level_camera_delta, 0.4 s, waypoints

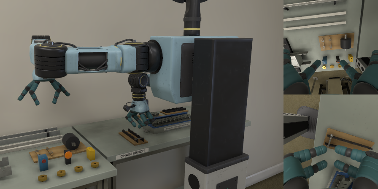R -4 414 1171, 4 100 3, -73 1 68, 14, tips 19 -15 109, 19 15 109, -19 15 109, -19 -15 109. L -384 262 1068, 0 100 0, 90 0 43, 112, tips 19 92 115, 19 -92 115, -19 -32 131, -19 31 132. Base. Camera 483, 0 22 98, 100 -1 0

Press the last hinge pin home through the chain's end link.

R481529481501533500499i500500500m500500500r500501500 L500500500t500500500i500500500m500500500r500500500
